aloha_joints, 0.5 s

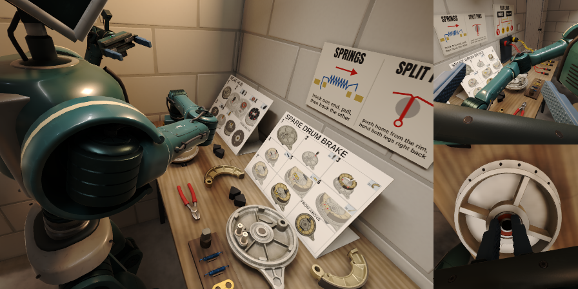R joints 74 -24 -90 52 -107 81 13, 415 215 938, 4 8 -100, 89 -45 0, 17. L joints 8 48 46 127 -44 83 -38, 285 268 1310, 27 -96 -7, -93 -25 -25, 110. Torso joints 474. Base. Camera 12 -511 1454, 55 64 -54, 78 -62 7
[0.142, 0.842, 0.810, 2.220, -0.762, 1.453, -0.662, 1.00, 1.285, -0.412, -1.567, 0.903, -1.871, 1.418, 0.227, 0.15, 0.474, 0.000, 0.000, 0.000]

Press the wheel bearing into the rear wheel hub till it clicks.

[0.142, 0.841, 0.807, 2.217, -0.764, 1.453, -0.665, 1.00, 1.247, -0.411, -1.534, 0.892, -1.925, 1.430, 0.218, 0.11, 0.474, 0.000, 0.000, 0.000]
